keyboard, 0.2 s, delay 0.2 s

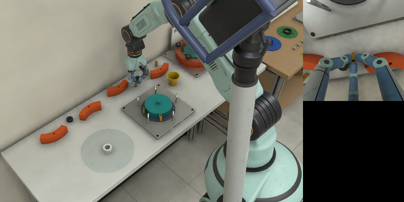R -61 1059 1141, 0 100 0, -100 0 -1, 8, tips 0 -12 146, 11 6 146, -10 6 146. Base. Camera 1932, 0 72 69, 100 -1 0

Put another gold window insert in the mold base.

> r6 s1 x8
